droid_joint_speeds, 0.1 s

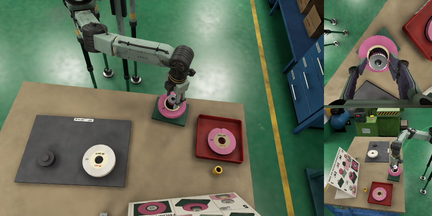R joints -29 115 -96 52 113 -101 122, 581 532 127, 0 0 -100, 66 76 0, 58. Torso joints 578. Camera 1104 543 951, -49 -5 -87, -22 97 7

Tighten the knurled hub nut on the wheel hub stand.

[0.02, -0.11, 0.19, 0.03, -0.19, -0.06, -1.87, 0.51, 0.000]
